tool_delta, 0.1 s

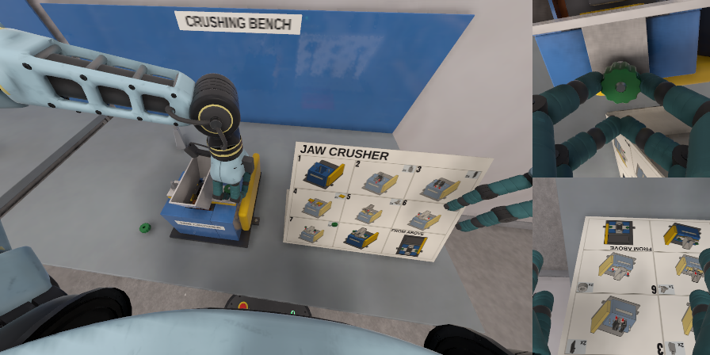R 387 271 123, 0 100 0, -100 0 9, 112, tips 19 -66 131, 19 66 131, -19 66 131, -19 -66 131. L -72 361 236, 0 100 0, 28 0 96, 22, tips 18 19 130, 19 -19 131, -19 -6 126, -19 5 126. Camera 542, 0 79 61, 100 0 0

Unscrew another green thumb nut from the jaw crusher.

R500500500t500500500i500500500m500500500r500500500 L501504500500500477485t500479491i500533483m500515491r500485491
